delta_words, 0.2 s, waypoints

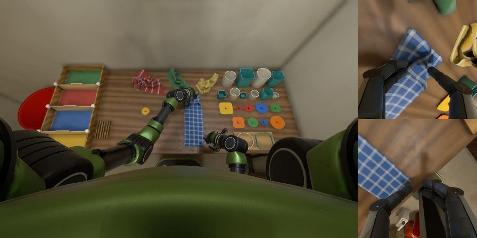R 181 819 160, 0 100 0, 75 0 -66, 18, tips 0 -19 146, 12 17 147, -12 17 146. L 89 876 477, 25 95 18, 77 -31 56, 40, tips 0 29 145, 12 -28 146, -12 -28 147. Base. Head 0 69. Camera 905, 0 93 36, 100 0 0

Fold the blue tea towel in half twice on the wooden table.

R down 1 tipaway 0 open 1t500500500i500500500m500500500 L right 6 away 4 tipaway 0 open 1t500500500i500500500m500499500 E500495
